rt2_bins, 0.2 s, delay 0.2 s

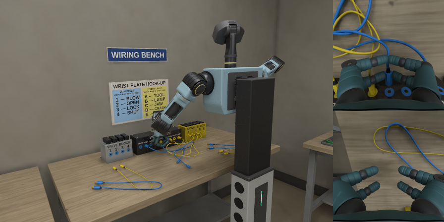R 242 -390 113, -8 0 -100, 0 100 1, 34, tips 19 -25 110, 19 25 109, -19 26 110, -19 -25 109. L 461 191 42, -10 0 -99, 5 100 0, 0, tips 19 5 109, 19 -7 109, -19 -12 107, -19 13 108. Base. Camera -766 962 574, 82 -55 -19, -56 -83 -3

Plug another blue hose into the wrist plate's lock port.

0 128 128 128 128 128 128 177 128 128 128 128 128 128 128 128 128 128 128 128 134 128 128 130 128 130 255 128 128 128 128 128 128 128 128 128 128 128 128 128 128 128
